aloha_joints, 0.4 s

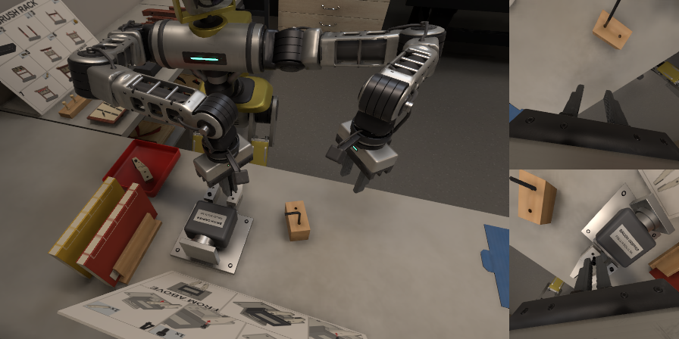R joints 106 -10 -96 67 108 -88 -155, 418 126 117, 0 0 -100, 77 -63 0, 9. L joints 136 75 -122 106 104 -99 151, 380 388 151, 0 -1 -100, -84 -54 0, 38. Torso joints 258. Base. Camera 774 269 638, -62 -14 -77, -18 98 -4
[2.371, 1.316, -2.135, 1.843, 1.814, -1.728, 2.631, 0.34, 1.849, -0.178, -1.679, 1.165, 1.883, -1.533, -2.702, 0.08, 0.258, 0.000, 0.000, 0.000]

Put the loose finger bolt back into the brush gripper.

[2.371, 1.315, -2.135, 1.843, 1.814, -1.727, 2.628, 0.34, 1.827, -0.185, -1.672, 1.160, 1.861, -1.538, -2.829, 0.00, 0.258, 0.000, 0.000, 0.000]
